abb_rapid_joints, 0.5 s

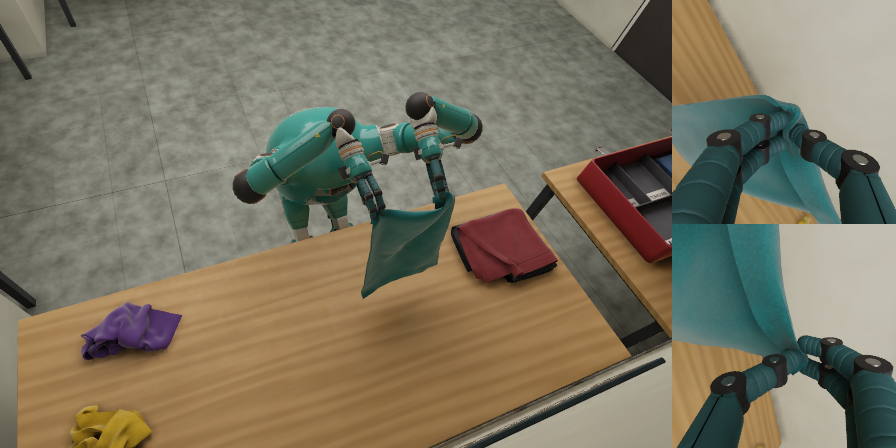R joints 163 59 -61 91 74 -101 67, 548 -92 1280, 88 7 -46, 47 -12 88, 0, tips 0 7 141, 12 20 145, -12 20 146. L joints 166 60 -65 91 76 -99 -148, 550 98 1280, 88 -6 -47, 39 -46 79, 0, tips 0 13 146, 12 -3 147, -12 -2 146. Torso joints 278. Base. Camera 1042 -470 2130, -48 27 -83, 37 92 8
T_ROB_R: MoveAbsJ [163.2,59.4,-61.1,91.2,73.6,-100.8,66.9], vmax, fine, tool0;
T_ROB_R: g_MoveTo 0.0;
T_ROB_R: Set_thumb [0.0,6.6,141.1];
T_ROB_R: Set_index [11.5,19.6,145.1];
T_ROB_R: Set_middle [-11.5,19.8,146.2];
T_ROB_L: MoveAbsJ [165.5,60.3,-64.9,90.5,75.7,-99.0,-147.8], vmax, fine, tool0;
T_ROB_L: g_MoveTo 0.0;
T_ROB_L: Set_thumb [0.0,12.6,145.8];
T_ROB_L: Set_index [11.5,-2.8,147.3];
T_ROB_L: Set_middle [-11.5,-2.2,145.8];
Set_torso [278.4];
Set_base [0.0,0.0,0.0];

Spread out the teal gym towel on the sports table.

T_ROB_R: MoveAbsJ [163.2,59.3,-61.1,91.2,73.6,-100.9,66.9], vmax, fine, tool0;
T_ROB_R: Set_thumb [0.0,25.1,128.0];
T_ROB_R: Set_index [11.5,1.6,138.1];
T_ROB_R: Set_middle [-11.5,0.4,138.3];
T_ROB_L: MoveAbsJ [165.5,60.4,-64.9,90.6,75.7,-99.0,-147.9], vmax, fine, tool0;
T_ROB_L: Set_thumb [0.0,-2.7,138.6];
T_ROB_L: Set_index [11.5,9.9,141.3];
T_ROB_L: Set_middle [-11.5,7.5,141.3];
Set_base [-1.9,5.7,0.0];
